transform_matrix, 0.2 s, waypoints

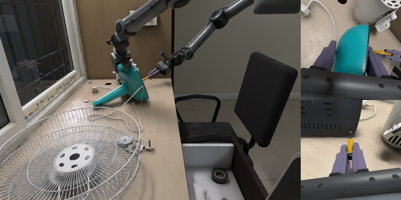R 623 141 71, 52 75 -41, 85 -48 21, 12. L 693 327 166, 43 -49 -76, -48 -84 26, 60. Base. Camera -49 1216 461, 49 -78 -40, -85 -52 -3
right matrix: 0.040 0.852 0.522 0.623 0.454 -0.481 0.750 0.141 0.890 0.207 -0.406 0.071; gripper: 0.012
left matrix: 0.765 -0.480 0.430 0.693 -0.252 -0.837 -0.486 0.327 0.593 0.263 -0.761 0.166; gripper: 0.060
base: 0.000 0.000 0.000

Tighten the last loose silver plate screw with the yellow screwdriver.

right matrix: 0.045 0.854 0.519 0.624 0.455 -0.480 0.750 0.144 0.889 0.202 -0.410 0.068; gripper: 0.000
left matrix: 0.777 -0.485 0.401 0.686 -0.247 -0.821 -0.514 0.322 0.579 0.301 -0.758 0.156; gripper: 0.024
